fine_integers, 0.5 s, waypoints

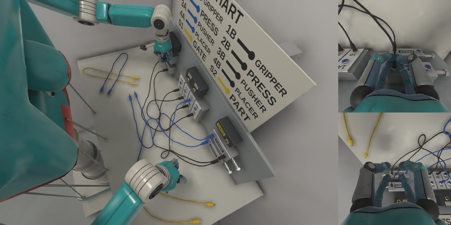R 334 -280 161, 44 1 -90, 63 71 31, 30, tips 0 -22 123, 22 0 123, 0 22 123, -22 0 123. L 510 226 150, 10 0 -99, -71 70 -7, 7, tips 0 7 121, 8 0 122, 0 -13 124, -13 0 124. Base. Camera 237 -331 764, 26 40 -88, 91 -40 9
33364,-28031,16083,10278,25108,2453,3012,0,-2151,12272,2163,0,12289,0,2202,12342,-2230,0,12271,50964,22598,15008,-11814,28111,-619,665,0,692,12106,781,0,12194,0,-1313,12354,-1259,0,12377,0,0,0

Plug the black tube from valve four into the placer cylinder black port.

33403,-28038,16064,10279,25111,2450,3029,0,-2183,12248,2172,0,12285,0,2200,12357,-2228,0,12265,52065,22568,15292,-11765,27990,-717,0,0,-541,11270,-1320,0,10761,0,1158,10656,1352,0,10657,39,0,0
